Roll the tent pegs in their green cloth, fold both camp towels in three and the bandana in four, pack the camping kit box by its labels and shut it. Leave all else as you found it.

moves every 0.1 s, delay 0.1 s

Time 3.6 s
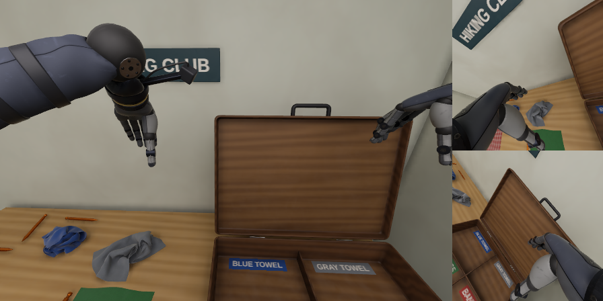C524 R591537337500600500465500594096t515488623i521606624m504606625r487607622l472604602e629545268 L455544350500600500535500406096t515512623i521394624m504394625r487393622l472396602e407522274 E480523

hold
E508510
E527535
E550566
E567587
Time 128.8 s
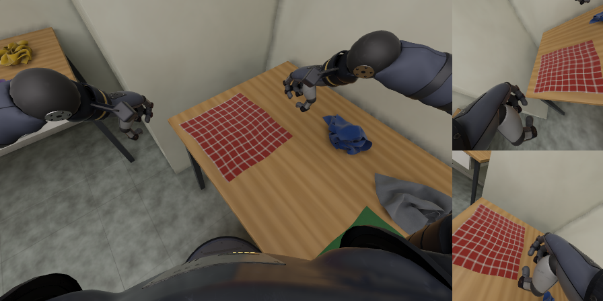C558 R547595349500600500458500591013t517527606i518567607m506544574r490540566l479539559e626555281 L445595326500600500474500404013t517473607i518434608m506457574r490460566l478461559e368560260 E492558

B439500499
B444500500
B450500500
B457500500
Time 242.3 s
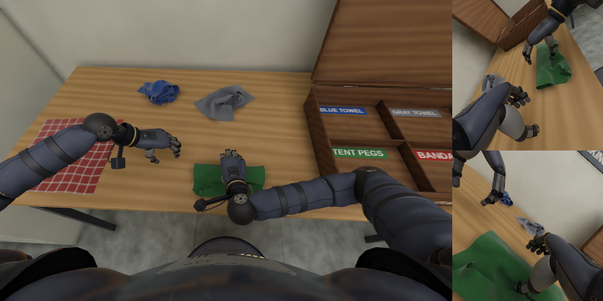C558 R498647321494591540487459591074t515502624i521591625m504591626r487592621l472593608e584606290 L447638328500600500408500461050t515486625i521421625m504420625r488420622l472418609e372585262 E500558

R500500491
R500500490
R500500490
R500500490
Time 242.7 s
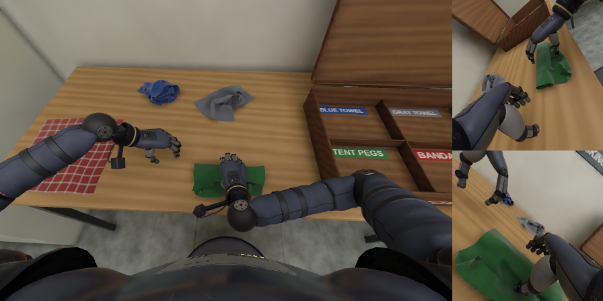C558 R498647316494591540487459591074t515502624i521591625m504591626r487592621l472593608e584608289 L447638328500600500408500461050t515486625i521421625m504420625r488420622l472418609e372585262 E500558

R499500489e497502499
R499500488e496502499
R499499488e497503498
R500499489
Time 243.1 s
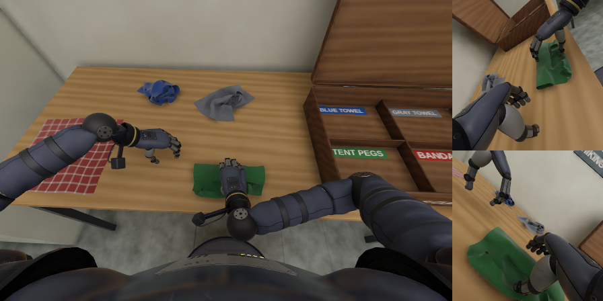C558 R498647311494591540487459590074t515502624i521591625m504591626r487592621l472593608e583609288 L447638328500600500408500461050t515486625i521421625m504420625r488420622l472418609e372585262 E500558

R500500489
R500500489
R499500488
R499500489
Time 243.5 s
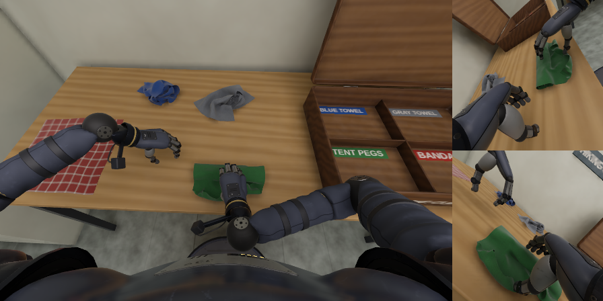C558 R498647306494591540487459590074t515502624i521591625m504591626r487592621l472593608e582611286 L447638328500600500408500461050t515486625i521421625m504420625r488420622l472418609e372585262 E500558

R500496497496502500500
R501490506492505499500
R502488511490506499500
R502488513490506499500e496495509
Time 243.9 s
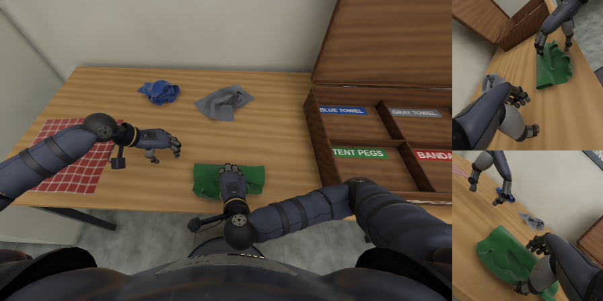C558 R498644307497595531492469595074t515502624i521591625m504591626r487592621l472593608e580611287 L447638328500600500408500461050t515486625i521421625m504420625r488420622l472418609e372585262 E500558

R502492515489505499500e497494510
R502497517488504500500e499494507
R502500518488504500500e501495506
R503501519488504500500
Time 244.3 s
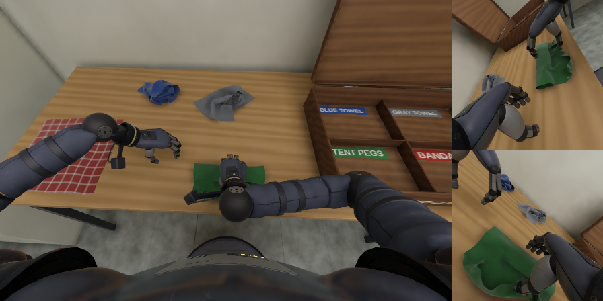C558 R499642314500599514499486599074t515502624i521591625m504591626r487592621l472593608e580609290 L447638328500600500408500461050t515486625i521421625m504420625r488420622l472418609e372585262 E500558

R502502519488504500500
R502501518488503500500
R501500512492502500500
hold
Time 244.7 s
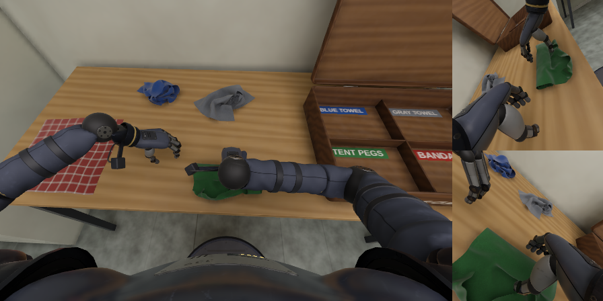C558 R500643320500600497503503600074t515502624i521591625m504591626r487592621l472593608e579607292 L447638328500600500408500461050t515486625i521421625m504420625r488420622l472418609e372585262 E500558

hold
hold
hold
R507499495498496500500t500503500i500497500m500498500r500497500l500498501 L510501492498495502500
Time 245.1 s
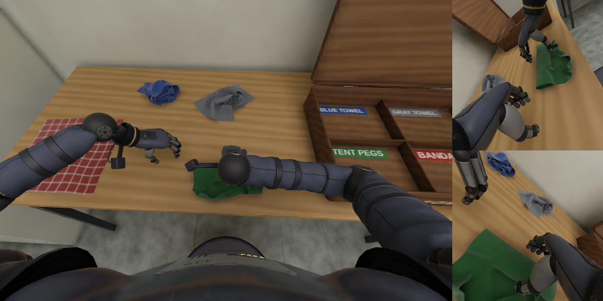C558 R500643321500600498504502600074t515502624i521591625m504591626r487592621l472593608e579607292 L447638328500600500408500461050t515486625i521421625m504420625r488420622l472418609e372585262 E500558

R513498489496491499500t500511500i500489500m500489500r500488500l500490501 L520501484497490503500
R515498487496489499500t500504500i500499500m500496500r500494500l500492501 L525501481498488504500
R515498487496489500500t500506500i500498500r500495500 L524501481498487504500
R514498488496489500500t500502500i500496500m500496500r500497500l500498500e523489497 L523501482497487503500
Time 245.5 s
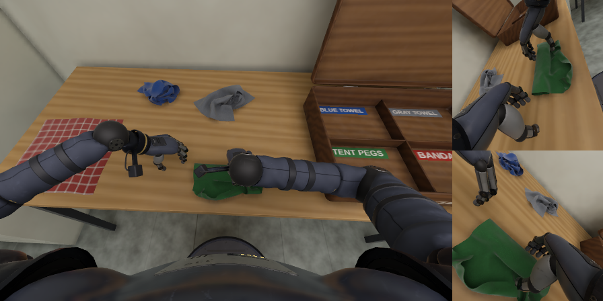C558 R506642315502600492489508599062t515509624i521587625m504586626r487584621l472585609e588605290 L456638321495600496416494446050t515486625i521421625m504420625r488420622l472418609e374589263 E500558

R514498488496490499500t500504500i500495500r500496500l500497500e522488497 L523502482497488503500
R514498488496490499500t500503500i500495500 L523503482497488504500
R515498488496489499500t500503500i500499500m500500499 L523502482497487504500
R515498488496489499500t500506500i500497500m500499500 L523501482497487504500
